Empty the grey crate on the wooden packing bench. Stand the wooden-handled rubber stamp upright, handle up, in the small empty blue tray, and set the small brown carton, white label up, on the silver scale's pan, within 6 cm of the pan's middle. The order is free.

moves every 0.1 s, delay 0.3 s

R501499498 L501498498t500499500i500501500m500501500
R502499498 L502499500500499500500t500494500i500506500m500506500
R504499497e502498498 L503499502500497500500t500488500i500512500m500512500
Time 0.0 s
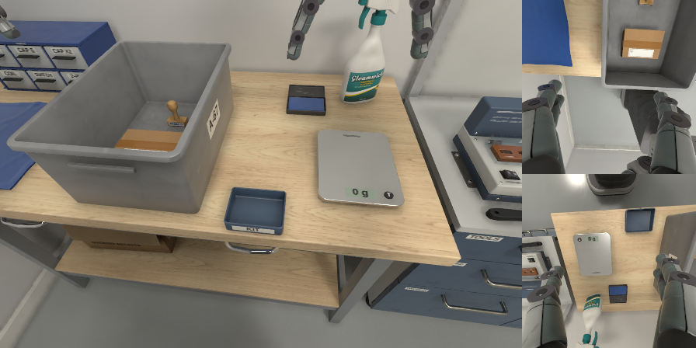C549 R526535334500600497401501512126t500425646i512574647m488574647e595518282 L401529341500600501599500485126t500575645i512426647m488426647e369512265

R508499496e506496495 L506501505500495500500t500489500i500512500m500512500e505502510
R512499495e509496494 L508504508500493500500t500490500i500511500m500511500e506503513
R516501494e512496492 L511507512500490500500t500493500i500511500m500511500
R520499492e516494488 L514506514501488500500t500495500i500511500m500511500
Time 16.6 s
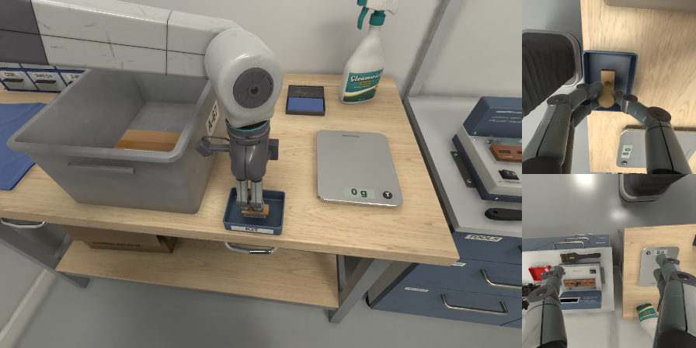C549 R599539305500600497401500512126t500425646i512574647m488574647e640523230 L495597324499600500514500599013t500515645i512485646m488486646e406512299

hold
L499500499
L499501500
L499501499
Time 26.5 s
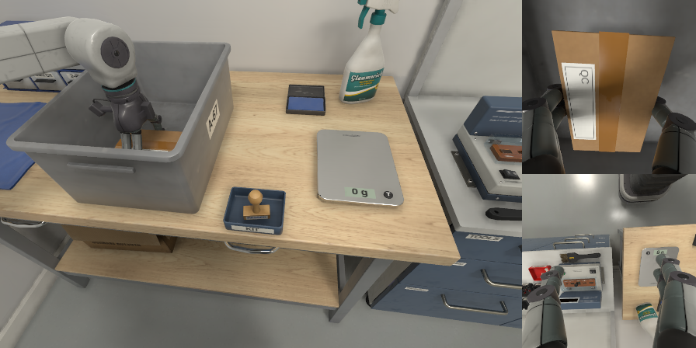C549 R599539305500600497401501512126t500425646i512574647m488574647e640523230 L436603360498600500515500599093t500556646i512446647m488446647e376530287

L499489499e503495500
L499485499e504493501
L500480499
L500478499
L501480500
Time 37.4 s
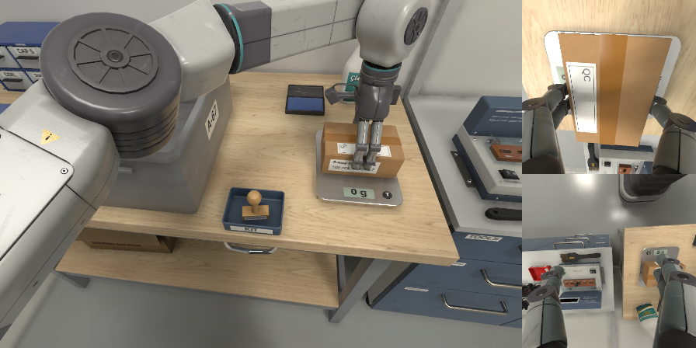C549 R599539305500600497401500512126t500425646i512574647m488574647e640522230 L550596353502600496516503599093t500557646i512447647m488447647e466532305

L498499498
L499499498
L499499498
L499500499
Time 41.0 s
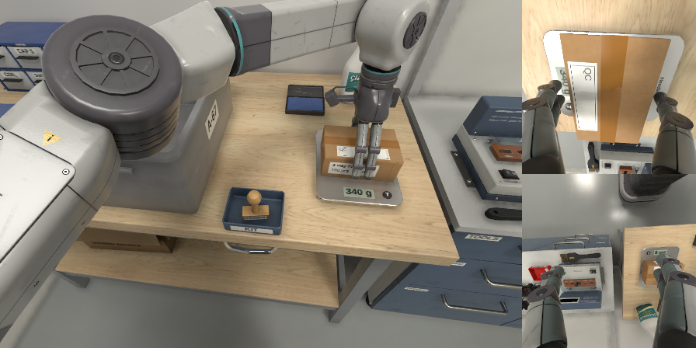C549 R599539305500600497401500512126t500425646i512574647m488574647e640523230 L550596353501600496516503599126t500575645i512426647m488426647e466532305

L496468496
L492465496
L485467495
L479471493501499500500
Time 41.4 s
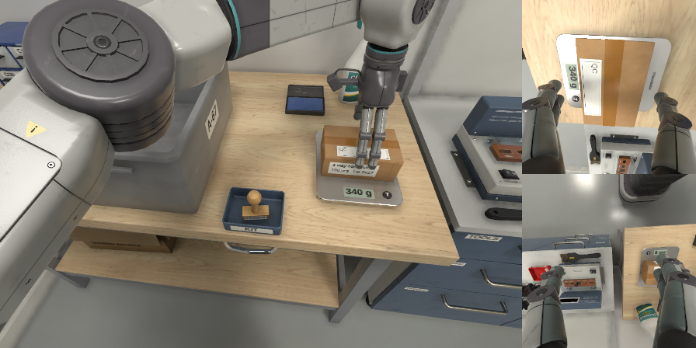C549 R599539305500600497401500512126t500425646i512574647m488574647e640522230 L550585352501600497516503599126t500575645i512426647m488426647e466527303

L474473492
L472477492
L471479491500500501500
L472481491
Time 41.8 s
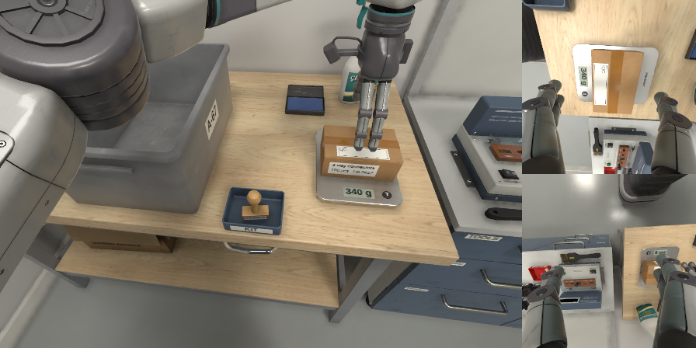C549 R599539305500600497401500512126t500425646i512574647m488574647e640522230 L543573351501600499515501599126t500575645i512426647m488426647e457518303

L471481491
L469481491
L469481492500500501500e476487495
L470480492501500501500
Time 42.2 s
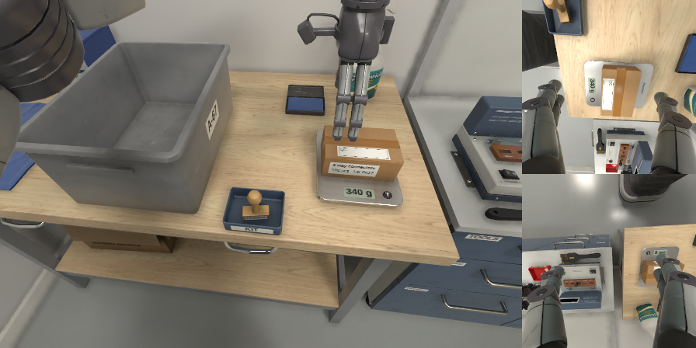C549 R599539305500600497401500512126t500425646i512574647m488574647e640523230 L531564347500600499515501599126t500575645i512426647m488426647e444512303

L472481491
L474483490
L478485492
L482487494
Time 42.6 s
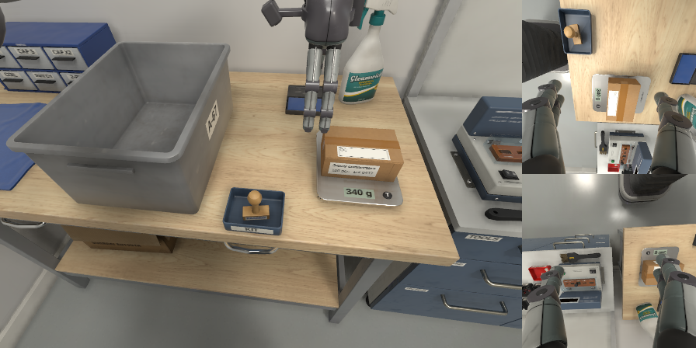C549 R599539305500600497401500512126t500425646i512574647m488574647e640523230 L519557344499600500515500599126t500575645i512426647m488426647e432506301

L486490496
L490493497
L494496497
hold
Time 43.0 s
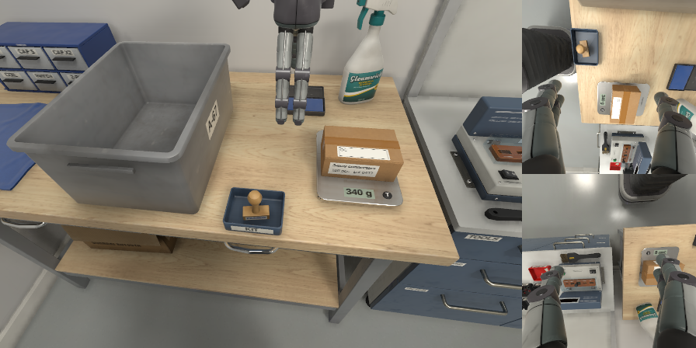C549 R599539305500600497401500512126t500425646i512574647m488574647e640523230 L511551342499600500515500599126t500575645i512426647m488426647e424504299

L499499499
hold
hold
hold
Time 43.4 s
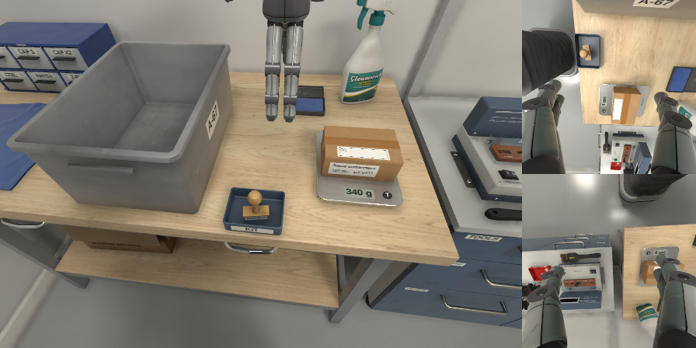C549 R599539305500600497401500512126t500425646i512574647m488574647e640523230 L509550341499600500515500599126t500575645i512426647m488426647e423504298

hold
L499499499
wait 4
L498499499501500500500
hold
hold
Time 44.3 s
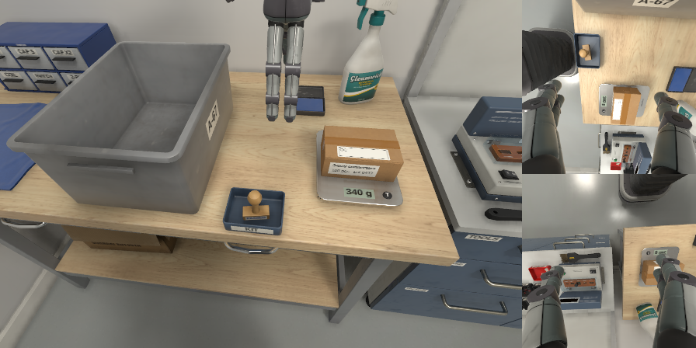C549 R599539305500600497401500512126t500425646i512574647m488574647e640523230 L509550341499600500515500599126t500575645i512426647m488426647e424504298

hold
hold
hold
hold
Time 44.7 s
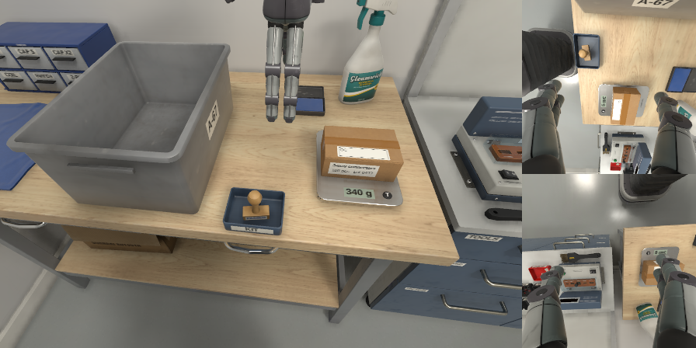C549 R599539305500600497401500512126t500425646i512574647m488574647e640523230 L509550341499600500515500599126t500575645i512426647m488426647e423504298

hold
hold
hold
hold
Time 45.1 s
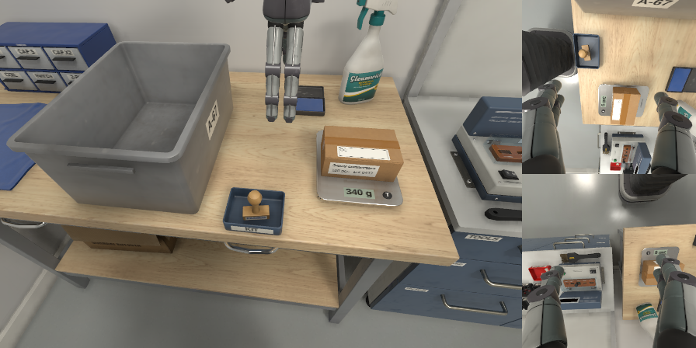C549 R599539305500600497401500512126t500425646i512574647m488574647e640523230 L509550341499600500515500599126t500575645i512426647m488426647e423504298

hold
hold
hold
hold
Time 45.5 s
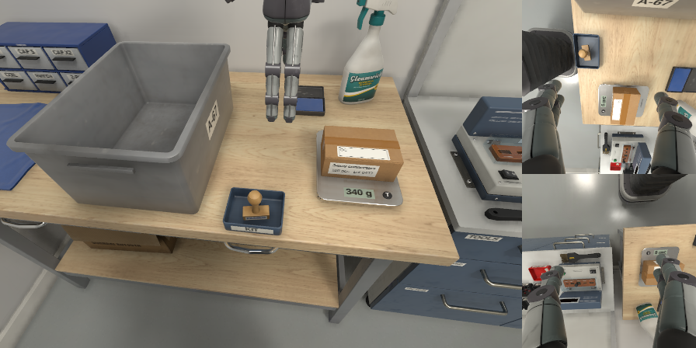C549 R599539305500600497401500512126t500425646i512574647m488574647e640523230 L509550341499600500515500599126t500575645i512426647m488426647e423504298

done
